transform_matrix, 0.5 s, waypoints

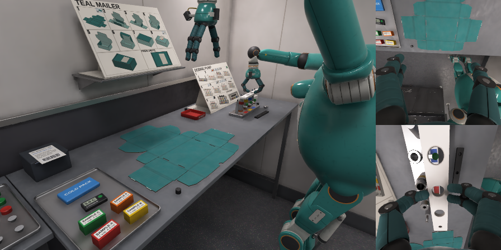R 484 -276 127, -7 -1 -100, -100 -1 7, 31, tips 0 -25 130, 12 23 130, -12 23 131. L 395 378 398, 1 1 -100, 0 -100 -1, 126, tips 0 75 145, 12 -74 147, -12 -74 147. Base. Camera -34 1007 461, 57 -72 -38, -78 -62 0
right matrix: 0.006 -0.998 -0.070 0.484 -1.000 -0.006 -0.007 -0.276 0.007 0.070 -0.998 0.127; gripper: 0.031; thumb: 0.000 -0.025 0.130; index: 0.012 0.023 0.130; middle: -0.012 0.023 0.131
left matrix: 1.000 0.001 0.006 0.395 0.001 -1.000 0.006 0.378 0.007 -0.006 -1.000 0.398; gripper: 0.126; thumb: 0.000 0.075 0.145; index: 0.012 -0.074 0.147; middle: -0.012 -0.074 0.147
base: 0.000 0.000 0.000

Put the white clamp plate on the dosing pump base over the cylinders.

right matrix: 0.000 -0.978 -0.210 0.520 -1.000 -0.002 0.008 -0.273 -0.008 0.210 -0.978 0.122; gripper: 0.016; thumb: 0.000 -0.015 0.125; index: 0.012 0.016 0.128; middle: -0.012 0.015 0.128
left matrix: 1.000 0.001 0.008 0.396 0.001 -1.000 0.004 0.378 0.008 -0.004 -1.000 0.398
base: 0.001 0.000 -0.001
